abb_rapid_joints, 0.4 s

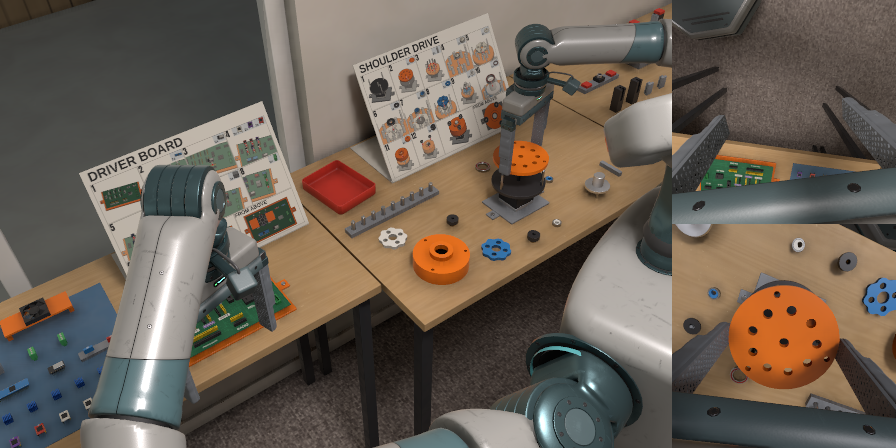R joints 117 80 -115 115 94 -89 37, 469 -496 143, 0 0 -100, 6 100 0, 119. L joints 122 64 -88 117 117 -110 58, 447 364 358, 0 0 -100, 0 100 0, 128. Torso joints 636. Base. Camera -40 654 1046, 51 -54 -66, -77 -63 -8
T_ROB_R: MoveAbsJ [116.7,80.1,-115.1,115.1,94.3,-89.2,37.5], vmax, fine, tool0;
T_ROB_R: g_MoveTo 119.0;
T_ROB_L: MoveAbsJ [121.7,64.1,-87.8,116.5,117.4,-110.5,57.8], vmax, fine, tool0;
T_ROB_L: g_MoveTo 128.0;
Set_torso [636.0];
Set_base [0.0,0.0,0.0];

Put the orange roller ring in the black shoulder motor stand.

T_ROB_R: MoveAbsJ [115.5,80.3,-115.4,115.3,93.5,-88.0,37.5], vmax, fine, tool0;
T_ROB_R: g_MoveTo 109.0;
